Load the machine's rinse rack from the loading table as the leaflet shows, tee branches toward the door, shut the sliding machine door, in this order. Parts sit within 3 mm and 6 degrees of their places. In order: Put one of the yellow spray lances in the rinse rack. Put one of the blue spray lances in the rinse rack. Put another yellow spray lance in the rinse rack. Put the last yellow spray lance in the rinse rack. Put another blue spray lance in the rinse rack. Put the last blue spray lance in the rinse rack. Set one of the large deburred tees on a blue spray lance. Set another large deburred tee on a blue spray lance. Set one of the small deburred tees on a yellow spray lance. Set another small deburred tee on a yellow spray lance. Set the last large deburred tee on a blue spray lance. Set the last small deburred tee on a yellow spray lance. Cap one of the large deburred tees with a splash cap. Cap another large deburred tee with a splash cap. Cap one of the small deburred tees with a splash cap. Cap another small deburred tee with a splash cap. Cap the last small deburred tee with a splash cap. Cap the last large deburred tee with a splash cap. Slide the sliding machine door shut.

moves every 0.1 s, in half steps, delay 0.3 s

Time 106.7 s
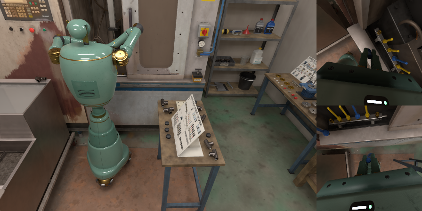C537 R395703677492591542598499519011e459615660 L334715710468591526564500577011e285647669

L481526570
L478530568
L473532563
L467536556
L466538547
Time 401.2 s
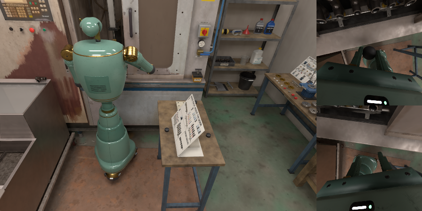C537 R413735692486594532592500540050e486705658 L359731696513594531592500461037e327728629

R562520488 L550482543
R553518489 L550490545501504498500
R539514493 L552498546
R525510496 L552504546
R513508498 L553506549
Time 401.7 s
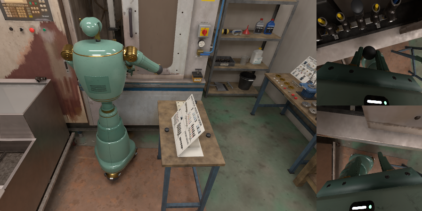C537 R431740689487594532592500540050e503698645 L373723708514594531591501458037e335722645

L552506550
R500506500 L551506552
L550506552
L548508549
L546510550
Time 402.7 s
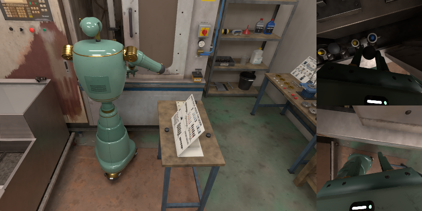C537 R435741689487594531592500540050e508694641 L399725733514594531590501457037e345703669

L510516519
hold
hold
hold
L499506502
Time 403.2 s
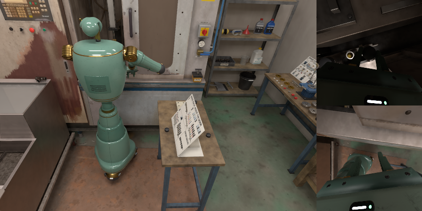C537 R435741689487594531592500540050e508694641 L406730743514594531590501457037e350694674

hold
hold
hold
L499506497
L499508497
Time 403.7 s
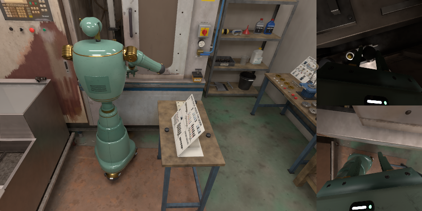C537 R435741689487594531592500540050e508694641 L406730744515594532590500457037e350694674

L499510497
L497510497
L497512497
L496512499
L498512499
L498512499
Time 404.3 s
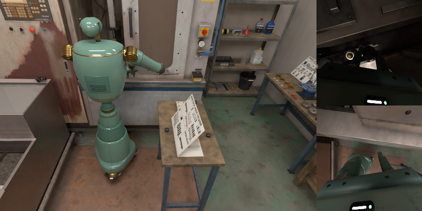C537 R435741689487594531592500540050e508694641 L405731743515594532590500457037e349695674

L501514498
L501514498
L501512498
L501512498
L501516498
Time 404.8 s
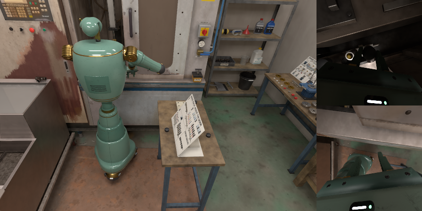C537 R435741689487594531592500540050e508694641 L405733743515594532590500457037e349696673

L501520498
L499518497
L498512499
hold
L501510498
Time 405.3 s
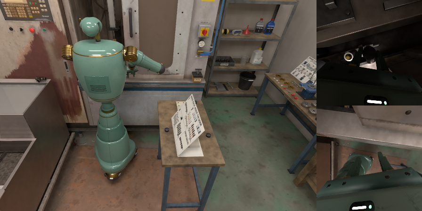C537 R435741689487594531592500540050e508694641 L405736743515594532590500457037e349696673

hold
hold
L500502500
hold
hold
hold
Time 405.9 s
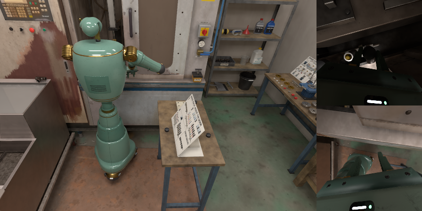C537 R435741689487594531592500540050e508694641 L405736743515594532590500457037e349696673

L500504500500500500514
L500504500500500500513
hold
hold
hold
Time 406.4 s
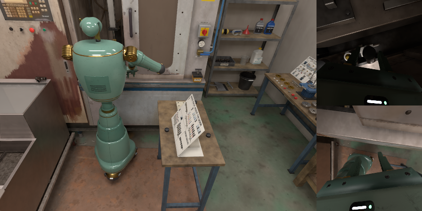C537 R435741689487594531592500540050e508694641 L405735743515594532590500457051e349696673

hold
L499502497
L498496495
L495478490
L493464485
L482466468
L467474450
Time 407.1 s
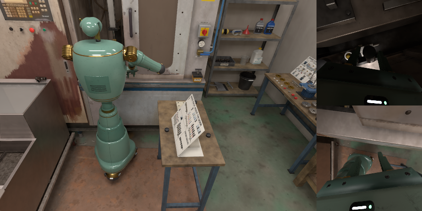C537 R435741689487594531592500540050e508694641 L405734743515594532590500457050e349696673

L458482440
L455486437
L453492436
L450500438497496501500
L448508439497494501500
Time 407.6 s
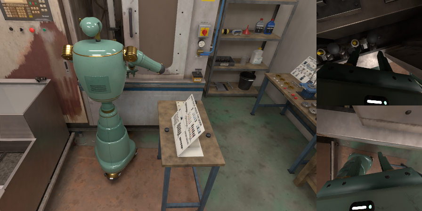C537 R435741689487594531592500540050e508694641 L398725731515593532590500457050e345704668

L444512437497494501500e483540447
L441514439497494501500
L442516441497494501500
L442518443497494501500
L442520443497494501500
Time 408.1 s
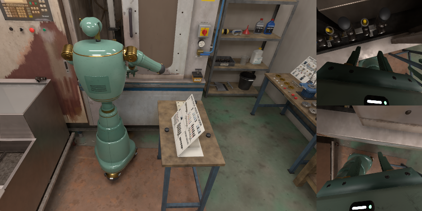C537 R435741689487594531592500540050e508694641 L385724716514594532592500460050e340716654

L442522448
L441526451499496502500
L436532458
L434538464
L434540466497500501500
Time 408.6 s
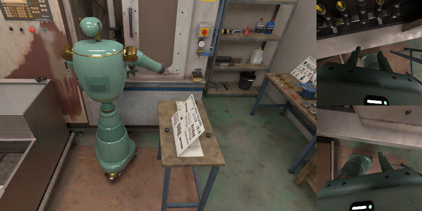C537 R435741689487594531592500540050e508694641 L369727700513594532593499464050e336725637

L434540466
L441536470
L449530476
L465522485
L480516491
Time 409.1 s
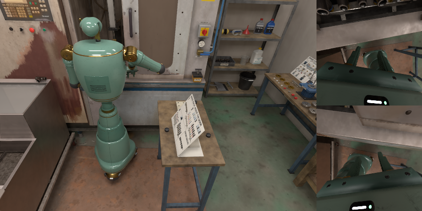C537 R435741689487594531592500540050e508694641 L353735691512594532594500465050e318728624

L489512496
hold
hold
hold
hold
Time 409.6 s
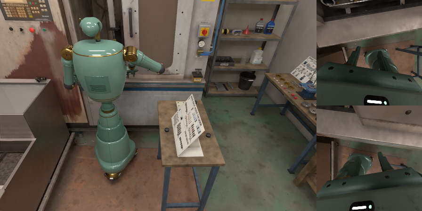C537 R435741689487594531592500540050e508694641 L345739687512594532594500465050e308727617

hold
B498500500
B494500500
B489500500
L501504496 B484499500
B479499500
B475499500
B471499501
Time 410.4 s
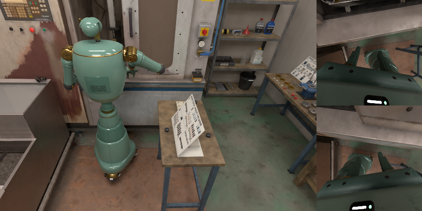C537 R435741686487594531592500540050e508694639 L345739685512594531594500465050e308727614

B466499501
B462499500
B458498500
B454498501
B450498501
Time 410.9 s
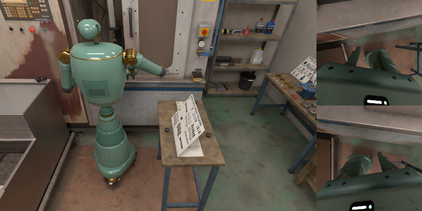C537 R436741672487594531592500540050e509694625 L346739671512594531594500465050e309727600

B447498500
B444498500
B440498501
B437498501
B435498501
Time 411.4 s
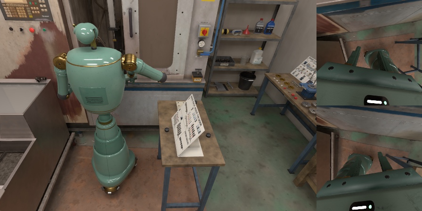C537 R437741650487594531592500540050e511694599 L347739648512594531594500465050e310727575

B433498501
B431497500
B429497500
B427497501
B425497501
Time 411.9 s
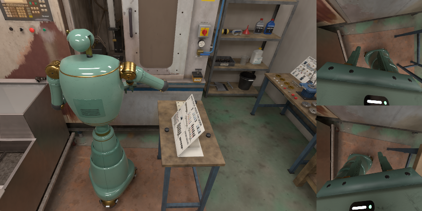C537 R439741613487594531591500540050e512694566 L349739611512594531594500466050e312727540

B424497501
B425498501
B424498501
B424497501
B424497501
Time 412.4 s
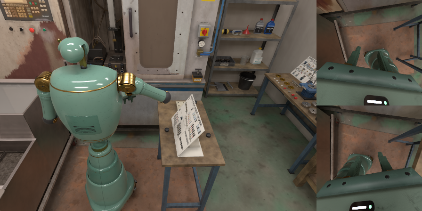C537 R442741578486594531591500541050e515694527 L351739576512594532594500466050e315727501

B424497500
B425497500
B426497501
B428498501
B430498501
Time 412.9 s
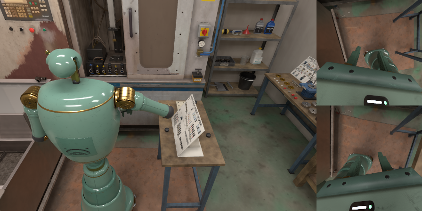C537 R444741533486594531591500541050e518694486 L354739531511594532594500466050e318727460

B431497501
B433497501
B436498500
B439498500
B442498501
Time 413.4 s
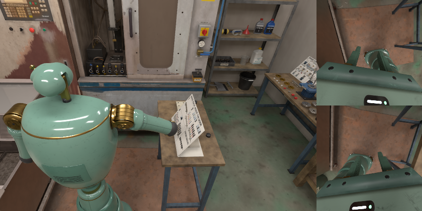C537 R447741495486594531591500541050e520694448 L356739492511594532594500466050e320727421

B445498501
B448498500
B452498500
B456498501
B460499501
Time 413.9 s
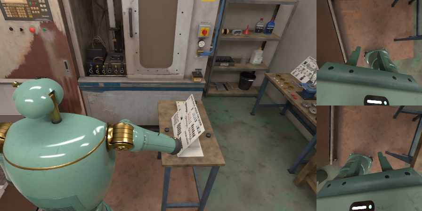C537 R449741462486594531591500541050e523694416 L358739459511594532594500467050e323727389

B465499500
B468499500
B472499500
B476499500
B481499500
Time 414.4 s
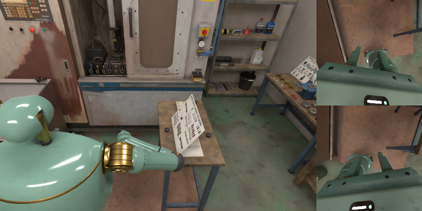C537 R451741440486594531591500541050e523695394 L360739437511594531594500467050e325727368

B486500501
B491500501
hold
hold
B499498500
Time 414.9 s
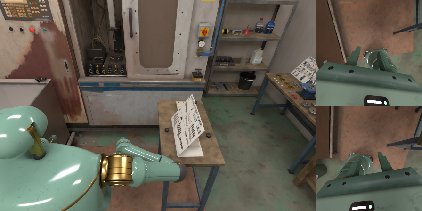C537 R452741427486594531591500542050e524695383 L361739424511594532594500467050e326727356

B499496501
B499495501
B498494502
B497492503
B497490503
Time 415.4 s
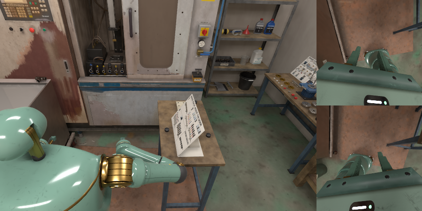C537 R452741426486594531591500542050e525695382 L361739423511594532594500467050e326727354

B497488503
B496487504
B495486504
B495484505
B495482505
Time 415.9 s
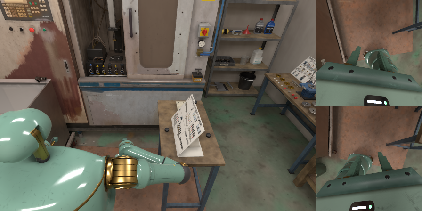C537 R455741425486594531591500542050e529695382 L365739421511594532595500468050e331727352

B494481506
B493480506
B493478507
B493477507
B492475507
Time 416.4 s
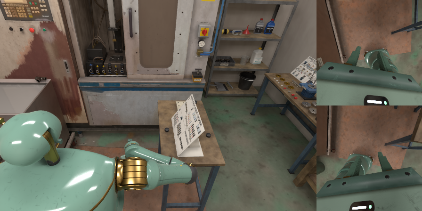C537 R464741424485594531590500544050e538695381 L373739418510594532595500470050e340727349

B491474508
B491472508
B491471509
B491470509
B490469509
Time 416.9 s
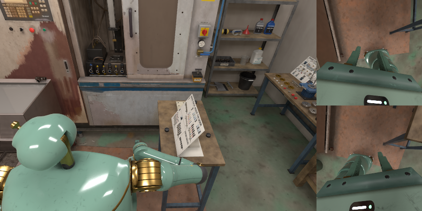C537 R474741422484594530588500547050e550695381 L384739414509594532596500472050e353727343

B490468510
B490466510
B489465510
B488464511
B488463512
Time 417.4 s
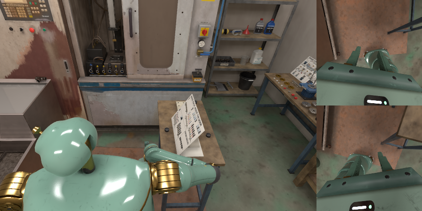C537 R488741420483594530587500550050e565695382 L398739409508594533597500476050e369727337

B489462511
B488461511
B488460512
B487459513
B487458513
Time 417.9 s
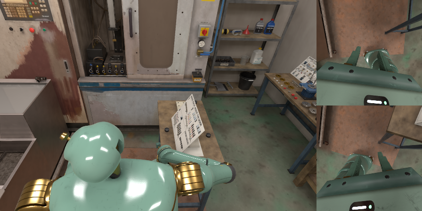C537 R505741418482594529585500553050e583695384 L415739403507594533598500480050e389727331

B487457513
B487457513
B486456513
B486456513
B486455513
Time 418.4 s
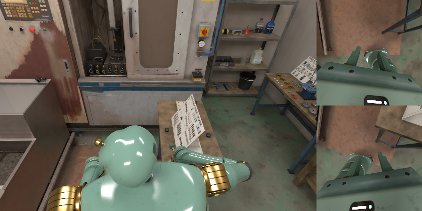C537 R522741417481594528582500557050e603695386 L433739398506594533599500484050e413727324

B486454513
B486454514
B486454514
B486453514
B486453514
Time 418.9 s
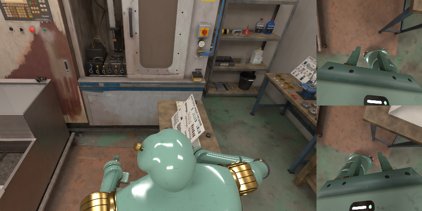C537 R544741417479594527579500561050e626695390 L457739393504594534599500489050e438727318

B486452514
B486452513
B486452513
B486452513
B486452513
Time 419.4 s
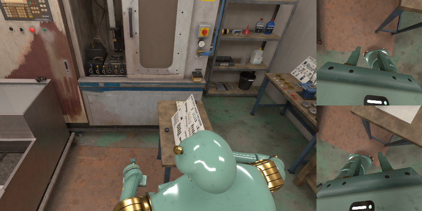C537 R563741417478594526576499565050e649694395 L476739389502594534600500494050e465727313

B486452514
B485452515
B484452516
B484452516
B485453515
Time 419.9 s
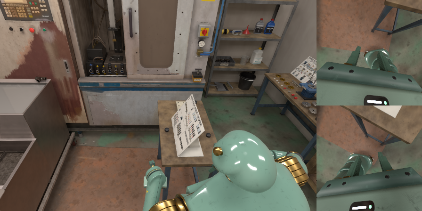C537 R588741420477594525572499569050e674693401 L503739387500594534600500500050e494727311

B485453514
B485454514
B485454514
B486454514
B486455514
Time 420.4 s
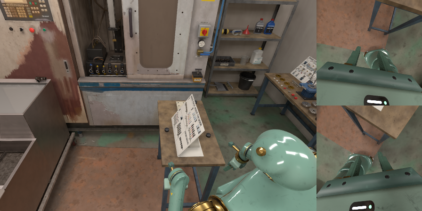C537 R609741423475594524568499573050e697693408 L527739386498594534600500505050e522727309

B486455514
B487456513
B487456513
B486457513
B486458513
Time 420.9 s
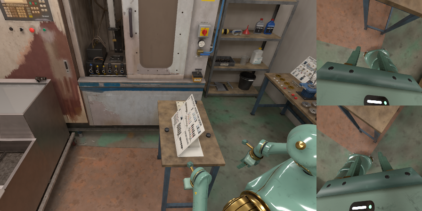C537 R632742429474594522565500576050e717694417 L551739388496594533599500510050e548727307

B487459512
B488459512
B488460511
B489461510
B490462510
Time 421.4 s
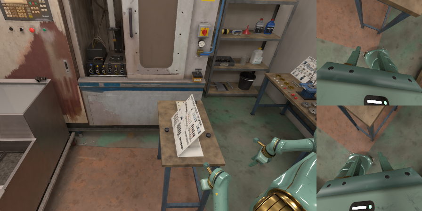C537 R650742432473594521561500579050e736694426 L571739387495594533599500515050e573727307

B490462510
B490463510
B490466510
B489467510
B489468510
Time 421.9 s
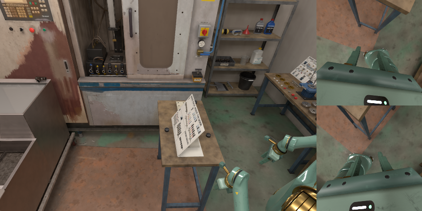C537 R667741437472594520557500582050e752695435 L591739389493594533598500519050e595727309

B490470510
B490471510
B490472509
B491474509
B492475508
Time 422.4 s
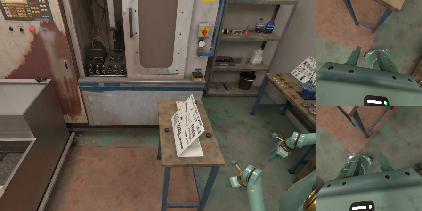C537 R681741442471594519554500584050e765696444 L607739391492594533597500523050e613726311

B492475508
B492477507
B493479507
B494480506
B494481506
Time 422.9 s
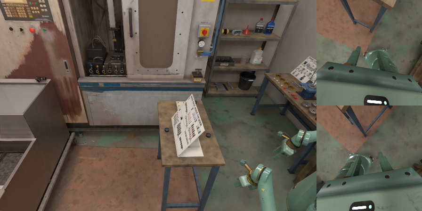C537 R693742447471594518552500586050e779694450 L620739393491594533597500526050e630727315

B495483505
B495484504
B495486504
B496488504
B497490503
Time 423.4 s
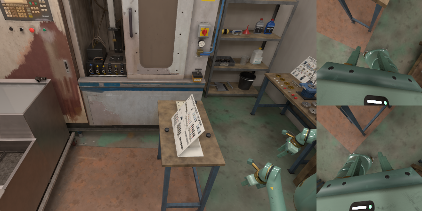C537 R701742450470594517550500587050e787694456 L629739395490594532596500528050e641727317

B497491503
B498492502
B498494502
B498496501
B499497501
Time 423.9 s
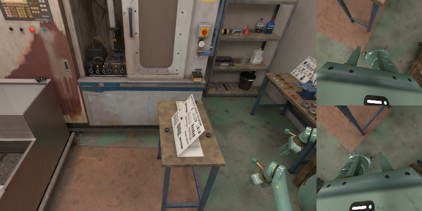C537 R705742452470594517549500587050e792694459 L634739396490594532596500529050e648727318

hold
hold
hold
hold
hold
